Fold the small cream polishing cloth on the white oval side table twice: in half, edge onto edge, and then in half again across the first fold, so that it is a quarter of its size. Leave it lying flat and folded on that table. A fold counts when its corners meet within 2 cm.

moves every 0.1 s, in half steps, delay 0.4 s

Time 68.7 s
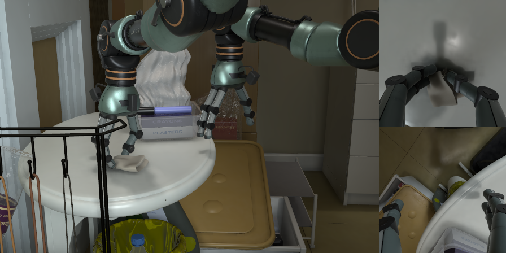C515 R521565501500600500425500433126t500425646i512574647m488574647e578514446 L464573472493600498565506576021t500515645i512482646m488472647e504495405

hold
L503498495496500507500
L503494495493500515500
L503488495
L502482497
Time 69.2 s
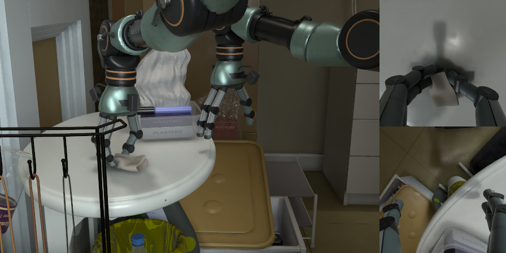C515 R521565501500600500425500433126t500425646i512574647m488574647e578514446 L464573472493600498565505576019t500515645i512482646m488476647e504495405

L498472496503502495500
L499466494506504490500
L497462498506504490500
L499462502504506490500
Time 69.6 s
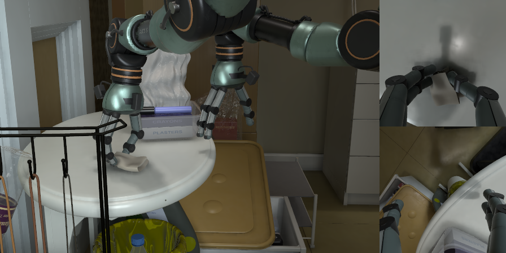C515 R521565501500600500425500433126t500425646i512574647m488574647e578515446 L464572472487599495564512576019t500516645i512482646m488477647e507496405

L501466503504510490500
L501472503504510490500
L499484502
hold
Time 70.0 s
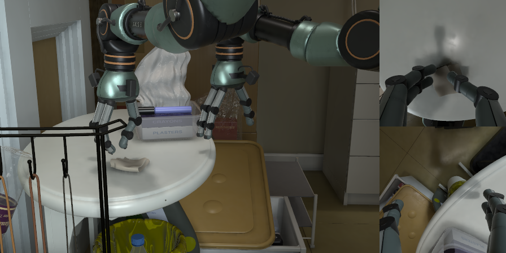C515 R521565501500600500425500433126t500425646i512574647m488574647e578515446 L463565472493600499567505574019t500516645i512482646m488477647e507499403

hold
hold
hold
L497486482504502493500t500512500i500492500m500497500
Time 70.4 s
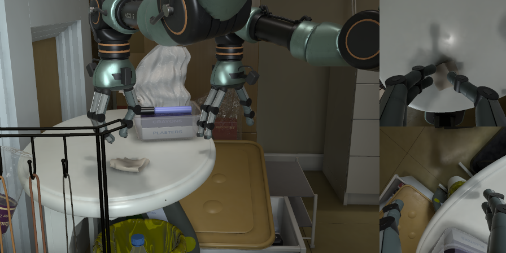C515 R521565501500600500425500433126t500425646i512574647m488574647e578515446 L463561473498600501571500571019t500516645i512482646m488477647e505498403

L493474465509502489500t500518500i500486500m500491500
L490468456512504489500
L489466453511504486500t500509500i500492500
L489464453512504484500
L488464455511504486500
L488466455511504486500
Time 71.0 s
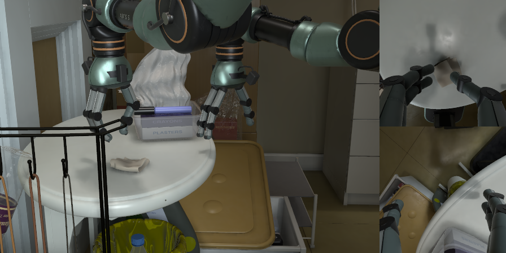C515 R521565501500600500425500433126t500425646i512574647m488574647e578515446 L463558469503600504571495570032t500524646i512476647m488474647e505501400

L491472461510504487500
L495484478
hold
L503498499
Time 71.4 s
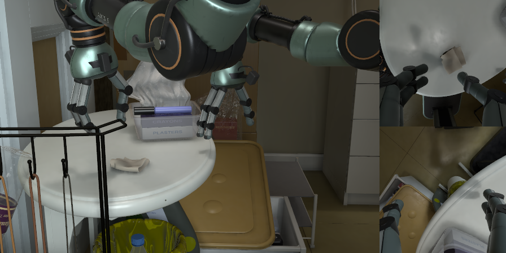C515 R521565501500600500425500433126t500425646i512574647m488574647e578515446 L460551460513598513572481567048t500533645i512468647m488468647e502508391

hold
L503500502498498499500t500496500i500504500m500505500
L509514515494490506500t500492500i500507500m500508500
L518528532488482511500t500496499i500503499m500503499
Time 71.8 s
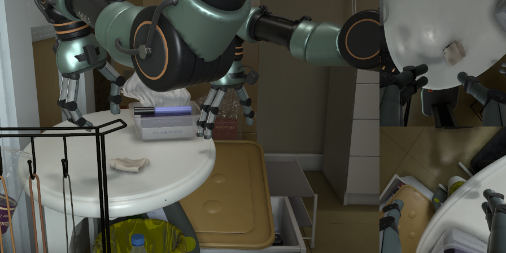C515 R521565501500600500425500433126t500425646i512574647m488574647e578514446 L459547455519597518572474564048t500533645i512468647m488468647e498510386

L526536542483478516500t500498500i500502500m500503500
L528538546482474517500t500495500i500505500m500505500
L526540545482474517500t500496500i500504500m500505500
L525544546481474516500t500495500i500504500m500505500
